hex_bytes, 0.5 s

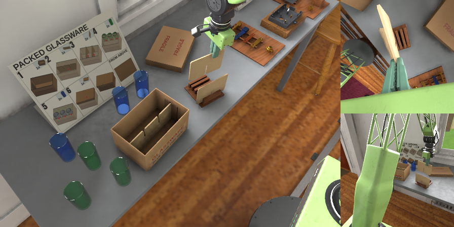R 165 708 730, 0 100 0, -50 0 87, 3. Base. Camera 907, 1 83 56, 100 -1 0

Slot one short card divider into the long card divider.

CA06336F28067F4C4EFFF800800800
